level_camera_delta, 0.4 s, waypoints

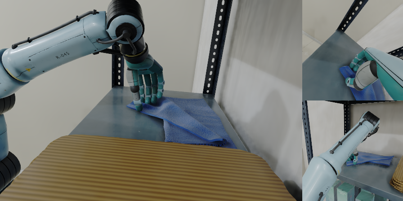R -14 223 587, 14 99 -2, 22 -1 98, 35, tips 18 29 148, 25 82 149, 5 80 149, -15 81 145, -33 83 130. Camera 1542, 2 34 94, 100 -7 0

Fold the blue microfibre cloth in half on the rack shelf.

R504503500499500500488t500506500i500494500m500492500r500492500l500492500
